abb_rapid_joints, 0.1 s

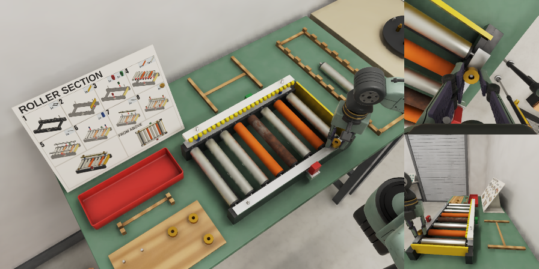R joints 100 101 -64 138 117 -98 101, 475 -133 944, 0 0 -100, -85 -52 0, 26. Torso joints 619. Base. Camera 236 486 1815, 46 -29 -84, -55 -84 -2
MoveAbsJ [100.3,101.4,-64.0,138.3,117.5,-98.1,101.3], vmax, fine, tool0;
g_MoveTo 25.6;
Set_torso [618.7];
Set_base [0.0,0.0,0.0];

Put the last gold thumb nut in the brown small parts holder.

MoveAbsJ [100.0,101.1,-63.4,138.2,117.4,-98.5,75.9], vmax, fine, tool0;
g_MoveTo 15.9;
Set_torso [617.5];
Set_base [0.0,-0.1,0.0];
